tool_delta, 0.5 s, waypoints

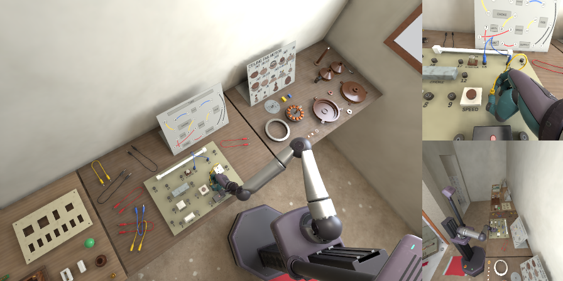R 117 1292 290, -49 86 -14, -27 0 96, 0, tips 18 35 105, 19 57 108, 7 43 67, -10 42 59, -22 41 54. Base. Camera 1323, 8 91 40, 100 -9 0

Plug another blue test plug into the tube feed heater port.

R495500476500500500509t499495501i498508500m499501507r500498507l500500504 B500500500
